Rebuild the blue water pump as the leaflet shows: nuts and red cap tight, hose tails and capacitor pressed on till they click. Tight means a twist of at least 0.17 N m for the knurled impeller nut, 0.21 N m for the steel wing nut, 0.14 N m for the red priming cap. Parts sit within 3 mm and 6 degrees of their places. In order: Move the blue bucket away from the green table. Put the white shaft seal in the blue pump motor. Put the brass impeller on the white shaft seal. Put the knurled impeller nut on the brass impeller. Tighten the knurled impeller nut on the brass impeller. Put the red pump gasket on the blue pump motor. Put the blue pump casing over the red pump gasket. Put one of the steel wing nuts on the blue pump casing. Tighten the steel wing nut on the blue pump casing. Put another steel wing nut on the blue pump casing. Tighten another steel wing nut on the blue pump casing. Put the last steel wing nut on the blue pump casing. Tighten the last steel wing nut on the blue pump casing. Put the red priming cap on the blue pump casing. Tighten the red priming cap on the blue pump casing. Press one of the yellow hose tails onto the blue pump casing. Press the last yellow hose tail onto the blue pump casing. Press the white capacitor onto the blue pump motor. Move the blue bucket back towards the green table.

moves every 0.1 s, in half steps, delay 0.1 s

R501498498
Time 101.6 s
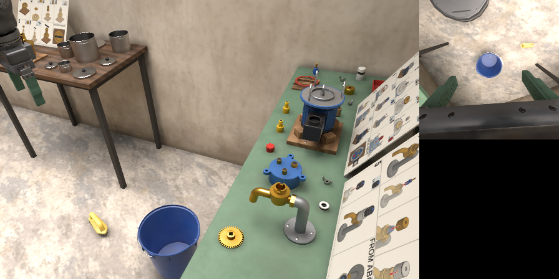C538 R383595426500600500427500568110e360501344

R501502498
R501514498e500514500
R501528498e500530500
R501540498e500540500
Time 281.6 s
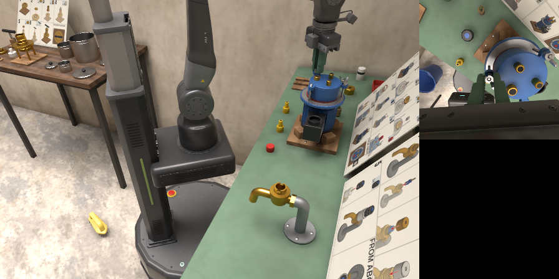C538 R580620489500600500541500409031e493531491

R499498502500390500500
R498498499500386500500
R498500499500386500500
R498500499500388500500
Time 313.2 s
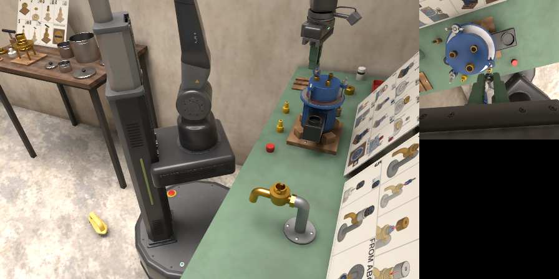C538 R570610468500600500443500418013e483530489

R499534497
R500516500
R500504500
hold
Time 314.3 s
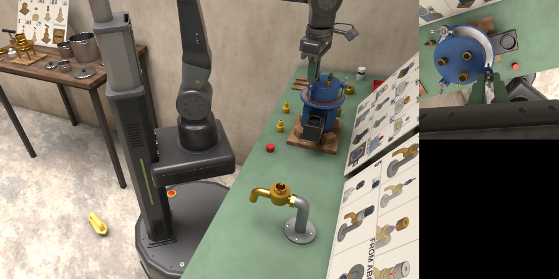C538 R571616468500600500443500418013e484530488

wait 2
R499504502
R499508504
R499508502
R500508500498502499500
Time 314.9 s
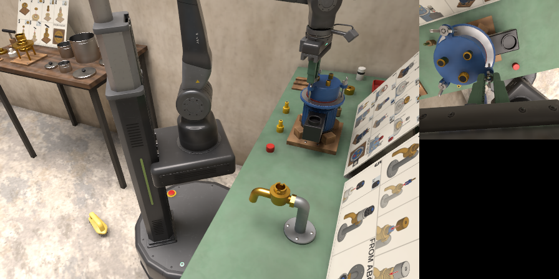C538 R570617468500600500443500418013e485530488

R500508500498514499500
R499506502500528500500
R499504502500536500500
R501506503500538500500
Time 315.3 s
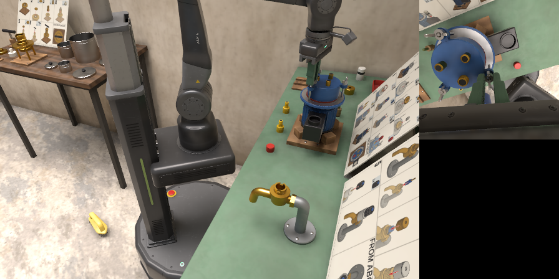C538 R570618468500600500432500427013e485530488

R502506501500538500500
R502502501500542500500
R502500501500566500500
R502500501501590498500
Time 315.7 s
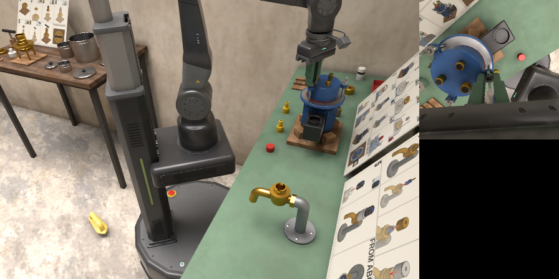C538 R570619468500600499412499452013e486531488

R502500501501602498500
R500500500500606500500
R500500500500606500500
R500498500500606500500
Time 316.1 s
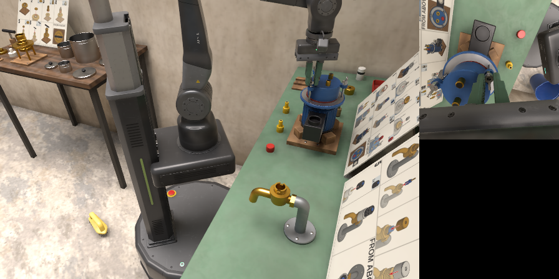C538 R571619468500600500404500526013e486531488

R500498500500606500500
R500498500500606500500
R499498502500606500500
R499498502500606500500
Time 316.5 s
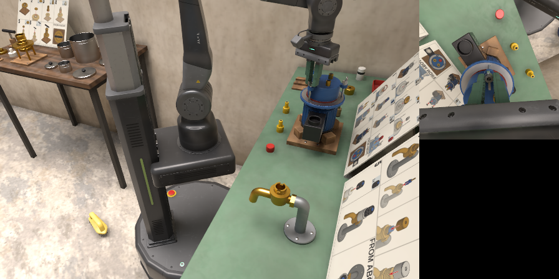C538 R571619468500600500451500587013e486531488

R499498502500606500500
R499498502500606500500
R499498504500606500500
R499498504500606500500
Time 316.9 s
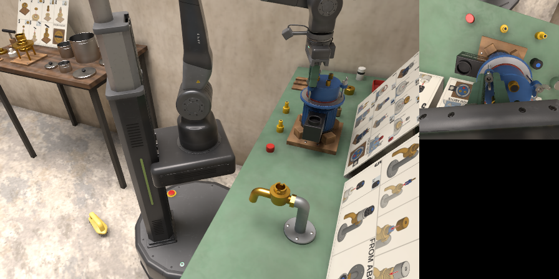C538 R571620468500600500528500596013e486531488

R499498504500606500500
R499498504501606498500
R501498504501604498500
R501498504500604500500
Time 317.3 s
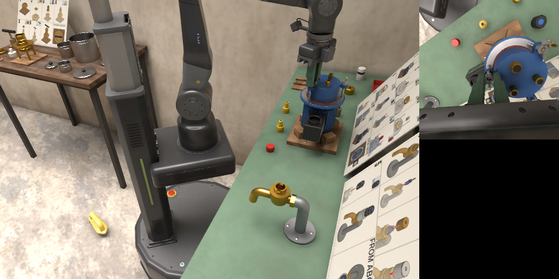C538 R571620467500600500588500547013e486531488

R501498504500606500500
R501498504501606498500
R501498504501606498500
R500498506501606498500
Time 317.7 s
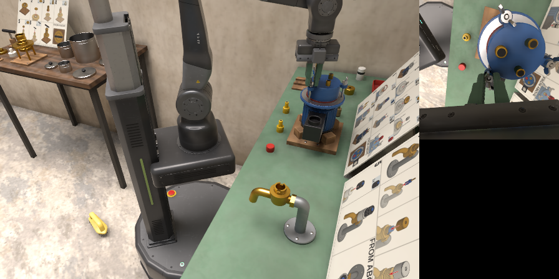C538 R570620467499600499596500471013e486531488

R501498504501606498500
R503498505501606498500
R503498505501606498500
R503498505501598498500
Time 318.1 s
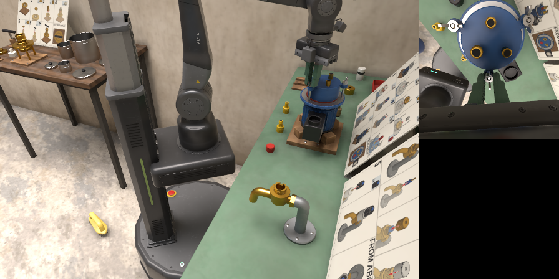C538 R570620467499600500546500411013e486531488

R503498503501562498500
hold
hold
hold
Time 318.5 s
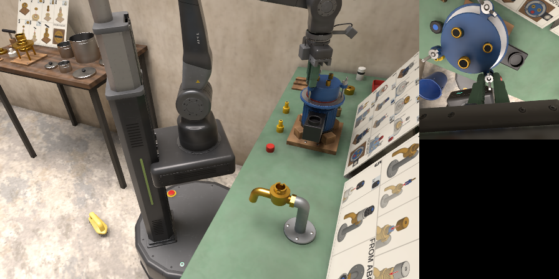C538 R570620468499600500510500401013e486531488

R503498503501496498526
R503496503501484498500
R503496503501446498500
R503496503501408498500
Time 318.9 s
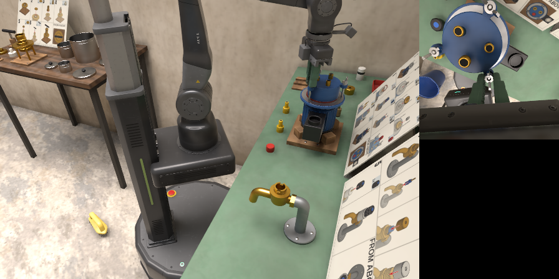C538 R570620468499600500527500404013e486531488

R503496503501388498500
R503496503501384498500
R503496505501384498500
R499498502500384500500
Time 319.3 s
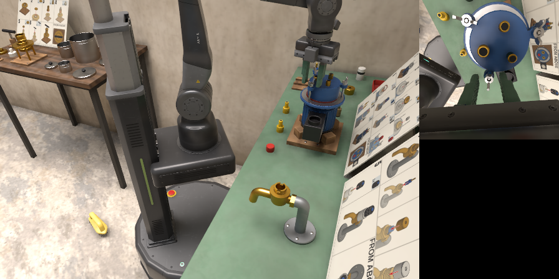C538 R571619468500600500590499456039e485530488

R499500502500386500500
R500500500500388500500
R500500500499388502500
R498500499499386502500
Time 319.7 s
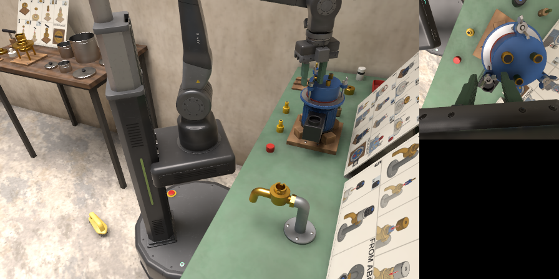C538 R571619468500600500592500538039e486530488

R498500499500386500500
R498500499500388500500
R499500502500388500500
R499500502499386502500
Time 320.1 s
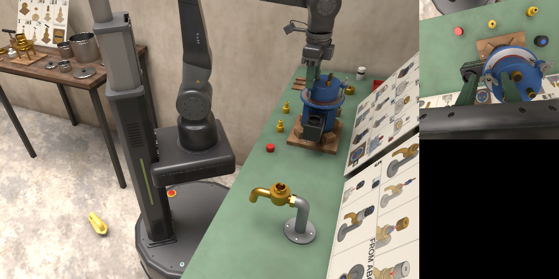C538 R571619468500600500532500595039e485530488

R500498500499386502500
R500498500500386500500
R500500500500388500500
R497500501500388500500
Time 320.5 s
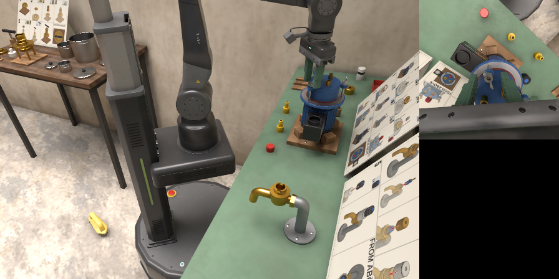C538 R571619468500600500450500587039e486530488

R499500502500386500500
R500498500500386500500
R500498500500388500500
R498500499500388500500
